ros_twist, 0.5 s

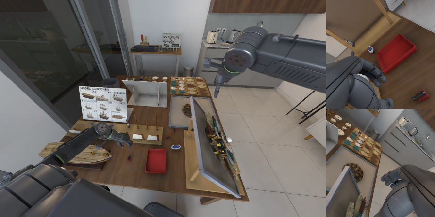R 568 -40 1259, 0 0 -100, 100 0 0, 81, tips 13 -10 103, 18 89 104, 3 89 105, -11 90 102, -24 88 86. L 357 369 862, 2 -3 -100, -39 92 -3, 29, tips 13 -19 104, 20 -60 105, 5 -61 105, -8 -34 56, -18 -33 50. Base. Camera 130 31 1514, 67 26 -69, 35 -94 0

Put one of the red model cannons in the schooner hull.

right_twist: {linear: {x: 0.000, y: 0.000, z: 0.000}, angular: {x: 0.00, y: 0.00, z: 0.00}}
right_gripper: {position: 0.081}
right_thumb: {thumb_x: 0.000, thumb_y: 0.000, thumb_z: 0.000}
right_index: {index_x: 0.000, index_y: 0.000, index_z: 0.000}
right_middle: {middle_x: 0.000, middle_y: 0.000, middle_z: 0.000}
right_ring: {ring_x: 0.000, ring_y: 0.000, ring_z: 0.000}
right_little: {little_x: 0.000, little_y: 0.000, little_z: 0.000}
left_twist: {linear: {x: -0.016, y: -0.006, z: -0.087}, angular: {x: 0.02, y: 0.02, z: -0.16}}
left_gripper: {position: 0.031}
left_thumb: {thumb_x: 0.001, thumb_y: 0.001, thumb_z: 0.002}
left_index: {index_x: 0.000, index_y: 0.000, index_z: 0.000}
left_middle: {middle_x: 0.000, middle_y: 0.000, middle_z: 0.000}
left_ring: {ring_x: 0.000, ring_y: 0.000, ring_z: 0.000}
left_little: {little_x: 0.000, little_y: 0.000, little_z: 0.000}
cmd_vel: {linear: {x: 0.000, y: 0.000}, angular: {z: 0.000}}
